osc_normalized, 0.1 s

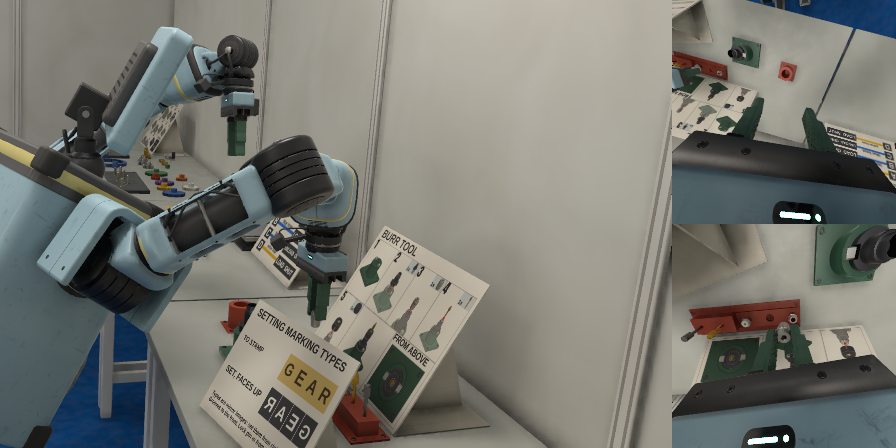R 461 -282 149, 0 0 -100, 18 98 0, 20. L 499 88 392, -5 -16 -99, 31 94 -16, 55. Camera -438 -1363 634, 63 74 -22, 77 -63 9

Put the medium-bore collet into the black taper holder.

[-0.019, 0.070, 0.047, 0.000, 0.000, 0.000, 1.00, 0.000, 0.000, 0.000, 0.000, 0.000, 0.000, 0.00]
